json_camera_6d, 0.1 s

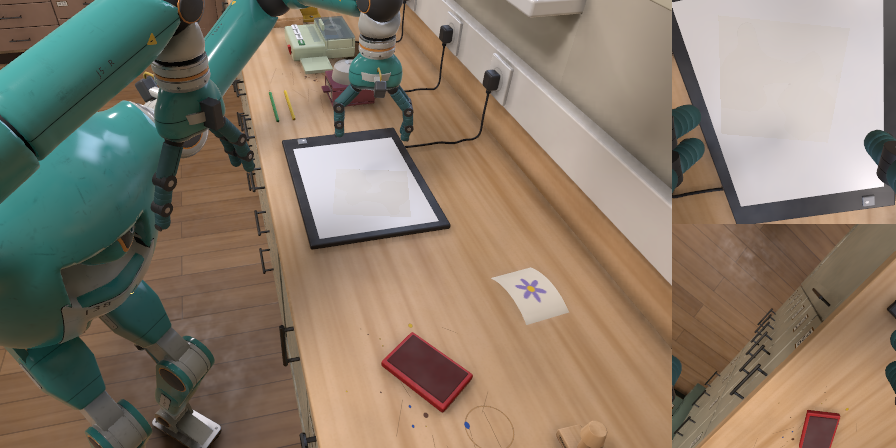R -169 -48 672, -1 75 66, 53 -56 64, 126, tips 0 -75 146, 12 74 147, -12 74 147. L 67 -173 954, 0 75 66, -100 -1 1, 102, tips 0 60 145, 12 -59 147, -12 -59 147. Camera 660, 1 -75 -66
{"right": {"position": [-0.169, -0.048, 0.672], "rotation": [-0.846, -0.358, 0.396, 0.534, -0.558, 0.635], "gripper": 0.126, "thumb": [0.000, -0.075, 0.146], "index": [0.012, 0.074, 0.147], "middle": [-0.012, 0.074, 0.147]}, "left": {"position": [0.067, -0.173, 0.954], "rotation": [-0.012, 0.659, -0.752, -1.000, -0.010, 0.007], "gripper": 0.102, "thumb": [0.000, 0.060, 0.145], "index": [0.012, -0.059, 0.147], "middle": [-0.012, -0.059, 0.147]}}

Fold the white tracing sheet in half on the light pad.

{"right": {"position": [-0.170, -0.048, 0.672], "rotation": [-0.846, -0.358, 0.396, 0.534, -0.559, 0.635], "gripper": 0.126, "thumb": [0.000, -0.075, 0.146], "index": [0.012, 0.074, 0.147], "middle": [-0.012, 0.074, 0.147]}, "left": {"position": [0.068, -0.167, 0.953], "rotation": [-0.053, 0.659, -0.750, -0.999, -0.038, 0.038], "gripper": 0.103, "thumb": [0.000, 0.061, 0.145], "index": [0.012, -0.059, 0.146], "middle": [-0.012, -0.059, 0.146]}}
